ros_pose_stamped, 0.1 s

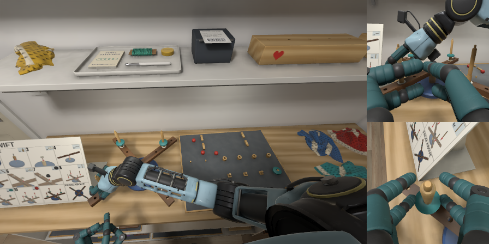R 472 163 140, 39 61 -68, 84 -53 0, 30, tips 19 -23 131, 19 23 131, -19 24 131, -19 -25 131. L 320 136 192, 89 -43 16, -43 -90 1, 0, tips 1 0 133, 19 -13 105, -19 -13 106, -19 13 105. Base. Head -24 46. Camera 125 -32 724, 64 -28 -72, -41 -91 0
right_pose: {position: {x: 0.4717, y: 0.1633, z: 0.1402}, orientation: {x: -0.803, y: -0.443, z: -0.349, w: 0.190}}
right_gripper: {position: 0.0303}
right_thumb: {thumb_x: 0.0186, thumb_y: -0.0231, thumb_z: 0.1312}
right_index: {index_x: 0.0186, index_y: 0.0234, index_z: 0.1312}
right_middle: {middle_x: -0.0186, middle_y: 0.0242, middle_z: 0.1311}
right_ring: {ring_x: -0.0186, ring_y: -0.0248, ring_z: 0.1313}
left_pose: {position: {x: 0.3201, y: 0.1356, z: 0.1923}, orientation: {x: 0.632, y: -0.141, z: 0.743, w: 0.170}}
left_gripper: {position: 0.0000}
left_thumb: {thumb_x: 0.0009, thumb_y: -0.0005, thumb_z: 0.1325}
left_index: {index_x: 0.0186, index_y: -0.0127, index_z: 0.1053}
left_middle: {middle_x: -0.0186, middle_y: -0.0127, middle_z: 0.1060}
left_ring: {ring_x: -0.0186, ring_y: 0.0127, ring_z: 0.1054}
base: {forward: 0.0000, left: 0.0000, turn_left: 0.000}
head: {pan: -0.420, tilt: 0.799}

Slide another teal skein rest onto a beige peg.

right_pose: {position: {x: 0.4718, y: 0.1629, z: 0.1378}, orientation: {x: -0.804, y: -0.442, z: -0.350, w: 0.189}}
right_gripper: {position: 0.0306}
right_thumb: {thumb_x: 0.0186, thumb_y: -0.0235, thumb_z: 0.1314}
right_middle: {middle_x: -0.0186, middle_y: -0.0067, middle_z: 0.1173}
right_ring: {ring_x: -0.0186, ring_y: 0.0057, ring_z: 0.1188}
left_pose: {position: {x: 0.3202, y: 0.1358, z: 0.1923}, orientation: {x: 0.632, y: -0.142, z: 0.743, w: 0.170}}
left_gripper: {position: 0.0004}
left_thumb: {thumb_x: 0.0008, thumb_y: -0.0005, thumb_z: 0.1325}
left_index: {index_x: 0.0186, index_y: -0.0128, index_z: 0.1052}
left_ring: {ring_x: -0.0186, ring_y: 0.0131, ring_z: 0.1056}
